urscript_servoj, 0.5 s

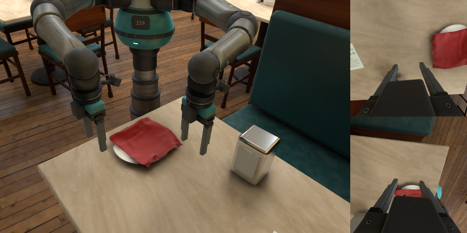R joints 92 13 -101 56 -83 82 -94, 528 -58 918, 0 0 -100, -70 -71 0, 60. L joints 86 35 -89 67 88 -88 -13, 517 207 921, 0 -1 -100, -70 -72 0, 60. Torso joints 233. Camera 1052 160 1429, -79 -1 -62, -5 100 5
servoj([1.6016, 0.2225, -1.7613, 0.9692, -1.4437, 1.4332, -1.6320]) # right
rq_move(63) # right
servoj([1.5091, 0.6188, -1.5521, 1.1723, 1.5337, -1.5293, -0.2200]) # left
rq_move(63) # left
set_torso([0.233])

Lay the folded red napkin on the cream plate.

halt
